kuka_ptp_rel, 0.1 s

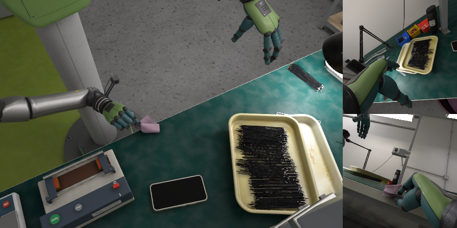R joints 21 19 -97 82 -82 -83 134, 405 19 7, 84 29 -46, 51 -13 85, 0, tips 15 31 124, 17 46 124, 6 45 63, -10 43 56, -22 42 51. L joints 33 51 -19 113 43 -88 33, 545 335 269, 0 0 -100, -100 -7 0, 96, tips 15 12 123, 21 -106 124, 4 -106 125, -13 -107 122, -28 -104 102. Camera 796 -202 783, -39 37 -85, 66 75 2

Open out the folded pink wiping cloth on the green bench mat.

R: PTP_REL {A1 0.07, A2 0.33, A3 0.20, A4 0.87, A5 0.48, A6 0.33, A7 -0.25}
